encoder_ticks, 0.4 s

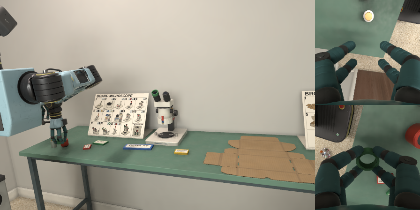R joints 95 -1 -115 91 94 -66 69, 379 71 856, 1 0 -100, 94 35 0, 14, tips 20 -14 129, 19 16 130, -19 15 130, -19 -15 130. L joints 91 62 -93 112 90 -88 59, 444 254 960, 0 0 -100, -99 -17 0, 40, tips 18 28 131, 19 -28 131, -19 -28 131, -19 28 131. Torso joints 704. Base. Camera -525 -865 1262, 92 35 -20, 34 -94 -7
3125,2038,744,3079,3121,1303,2833,14,20,-14,129,19,16,130,-19,15,130,-19,-15,130,3086,2758,988,3324,3067,1049,2723,40,18,28,131,19,-28,131,-19,-28,131,-19,28,131,704,0,0,2048

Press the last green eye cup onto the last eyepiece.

3247,2183,766,3226,3140,1274,2824,0,18,2,122,20,-12,115,-18,-12,115,-18,13,114,3089,2758,990,3324,3070,1046,2723,40,18,28,131,19,-29,131,-19,-28,131,-19,28,131,702,0,0,2048
